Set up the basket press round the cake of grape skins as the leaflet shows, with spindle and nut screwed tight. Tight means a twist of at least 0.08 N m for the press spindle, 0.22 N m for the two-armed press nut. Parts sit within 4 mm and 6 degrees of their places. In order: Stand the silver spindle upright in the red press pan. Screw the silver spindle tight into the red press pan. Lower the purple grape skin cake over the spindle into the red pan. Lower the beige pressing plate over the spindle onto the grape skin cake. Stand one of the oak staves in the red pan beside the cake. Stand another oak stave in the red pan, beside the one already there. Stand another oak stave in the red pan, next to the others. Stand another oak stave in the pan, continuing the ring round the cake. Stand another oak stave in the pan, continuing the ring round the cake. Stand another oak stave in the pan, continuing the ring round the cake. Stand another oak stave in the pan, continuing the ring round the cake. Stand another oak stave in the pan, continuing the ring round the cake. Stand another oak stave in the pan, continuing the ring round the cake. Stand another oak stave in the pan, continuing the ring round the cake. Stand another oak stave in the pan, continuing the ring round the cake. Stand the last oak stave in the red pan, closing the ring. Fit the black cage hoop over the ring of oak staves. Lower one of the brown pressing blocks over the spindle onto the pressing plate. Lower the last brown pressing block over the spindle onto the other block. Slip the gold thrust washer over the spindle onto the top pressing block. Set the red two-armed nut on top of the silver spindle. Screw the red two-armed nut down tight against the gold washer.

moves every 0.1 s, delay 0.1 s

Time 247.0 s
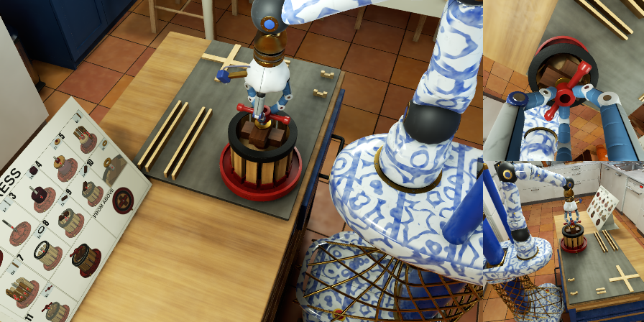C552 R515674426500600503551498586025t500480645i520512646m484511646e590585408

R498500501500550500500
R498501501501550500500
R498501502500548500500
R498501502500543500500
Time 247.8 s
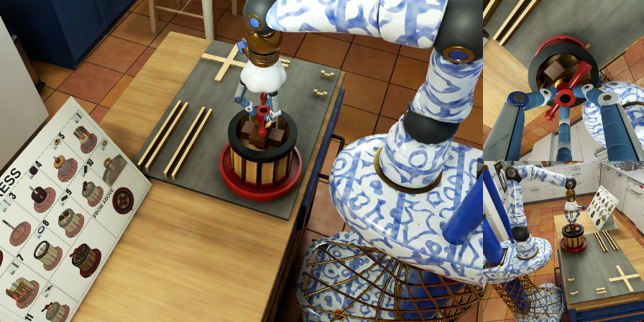C552 R514674426503600502600497495025t500481645i520512646m484511646e581592386

hold
Rt500512495i483489491m515493493
R500500502t500499500i499500500m501500500
R500499502i501500500m499500500
R500498502t500498500i501500500m499501500
R500495502t500498500i501501500m499501500
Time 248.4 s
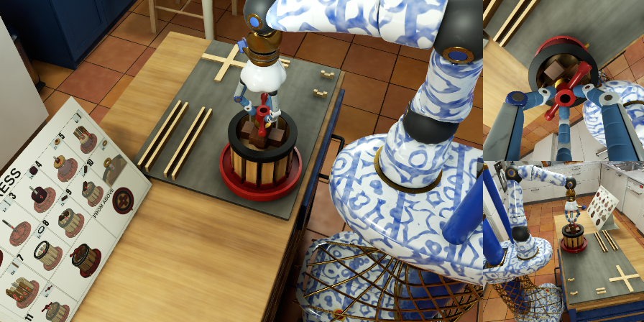C552 R514674426503600502600497495030t500478646i522513647m481512647e581592386

R500491501t500498500i502501500m499501499
R501489500t500492500i507503500m492504499
R500490500i505502500m491504500
R500494500t500493501i504502500m493503501
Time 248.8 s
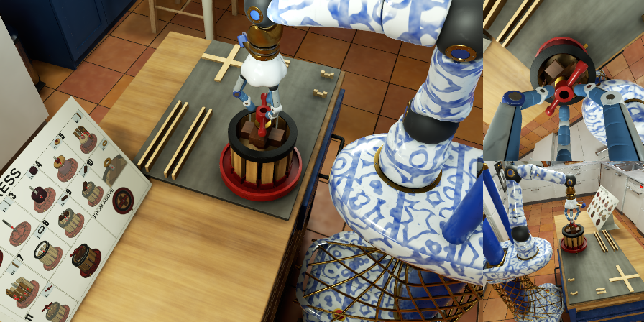C552 R514670427502600502600498495043t500472646i526515647m475515646e582592386

hold
Rm499500500
hold
R499500501t500503500i497498500m503498500
R495500506t500505500i495497500m504497500
R490500511500500501500t500505500m504497500
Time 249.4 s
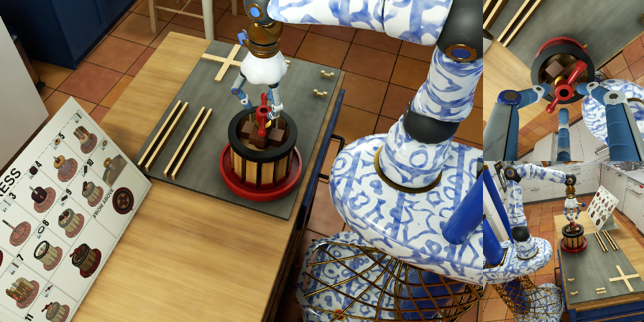C552 R514669427503600502600497495045t500470647i526515647m474516647e581592387

R487500514499500501500t500505500i495497500m505497500
R487500514499500501500t500505500i495497500m505497500
R487500514499500502500t500505500i495497500m505497500
R489500512499500502500t500505500i495497500m505497500
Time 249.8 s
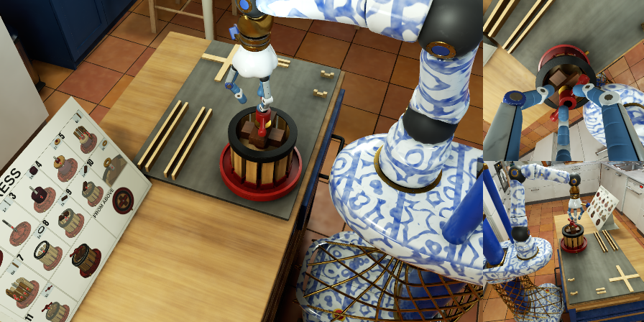C552 R508669433502600501600498495032t500477647i520512647m479512647e574593390

R494499508t500505500i495497500m505497500
Rt500505500i495497500m505497500
R500500500t500505500i495497500m505497500
R500501500t500505500i495497500m505497500
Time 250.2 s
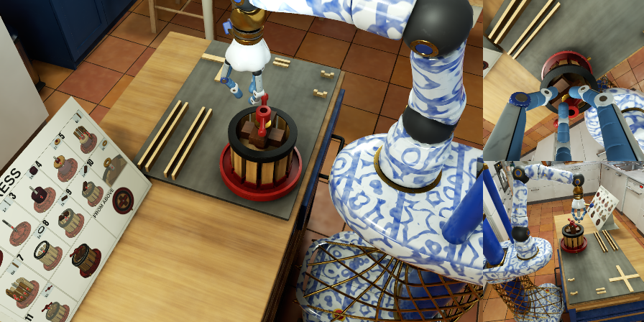C552 R506669435500600500600500495019t500483647i515509647m485509647e572594391

R500506500t500505500i495497500m505497500
R500511500t500505500i494497500m505497500
R500514500t500505500i494496499m505497499
R500514500t500505500i494496499m505497499
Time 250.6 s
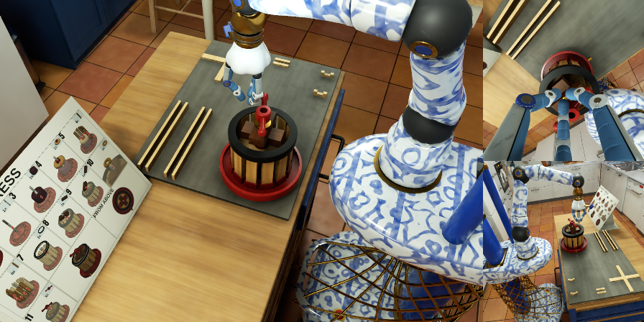C552 R506673435500600500600500495006t500489647i509505647m490506647e571594390

R500508500t500505500m505497500
Rt500502499i498499499m501499499
Rt500508496i489494494m510494494
Rt500517490i478487485m521488485
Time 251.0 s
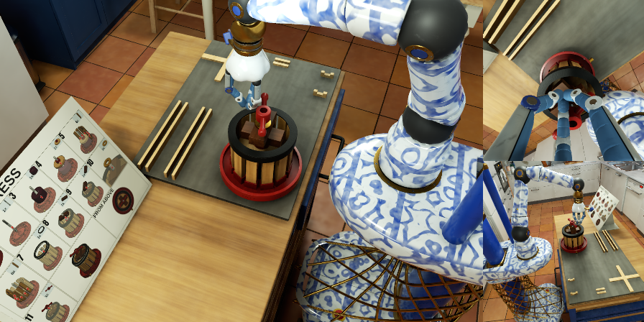C552 R506676435500600500600500495000t500492647i506504647m493504647e570595390

R501500501t500525484i470482474m529483475
R508500506t500525483i469482472m530483474
R518500510
R531499507
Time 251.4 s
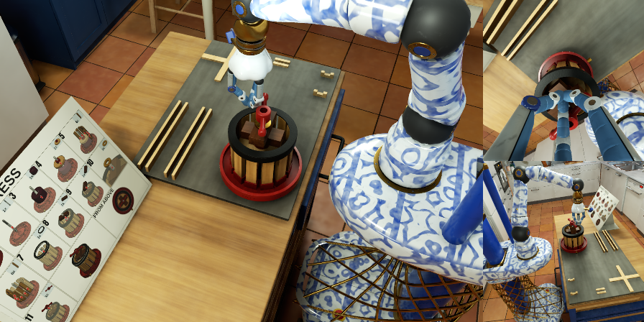C552 R509676437500600500600500495000t500494646i505503647m494503646e573593391

R539500499
R539501484
R532501471
R516501461
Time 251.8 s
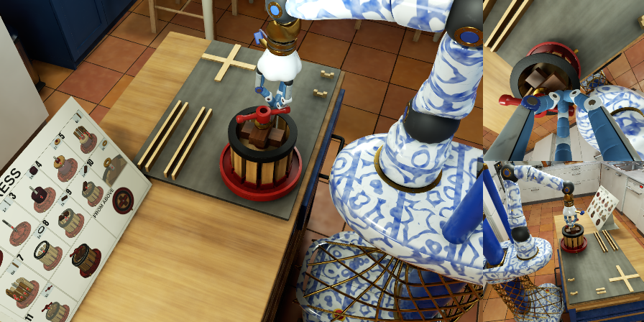C552 R525676432499600500600501495000t500494646i505503647m494502646e589590387

R501502457
R482501462
R468500471e484504498
R460501487
